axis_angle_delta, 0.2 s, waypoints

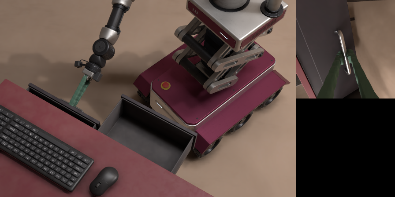R 744 -121 574, 86 28 -42, -40 -14 -91, 5. Camera 1134 773 2198, -34 -38 -86, -77 64 2

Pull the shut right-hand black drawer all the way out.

position: -2.0 -0.5 -0.1; rotation: 0.14 0.32 0.94 0.3; gripper: 0.0
